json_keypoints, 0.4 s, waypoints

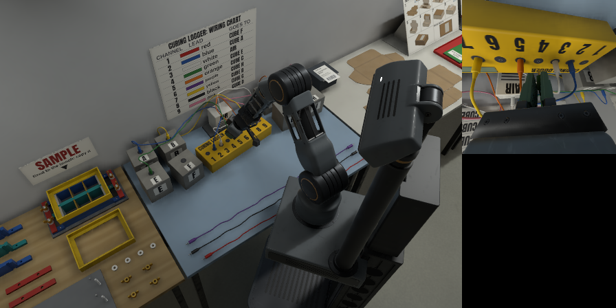R 465 -258 116, 49 -10 -87, 19 98 -1, 10. Base. Camera 79 667 1242, 24 -57 -78, -94 -34 -4
{"arm": {"points": [406.8, -245.9, 220.5, 462.5, -272.6, 116.5, 468.1, -242.9, 116.3]}, "base": [0.0, 0.0, 0.000]}

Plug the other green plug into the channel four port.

{"arm": {"points": [406.5, -245.9, 214.3, 463.4, -267.6, 110.3, 467.1, -247.9, 110.2]}, "base": [0.2, 0.0, 0.000]}
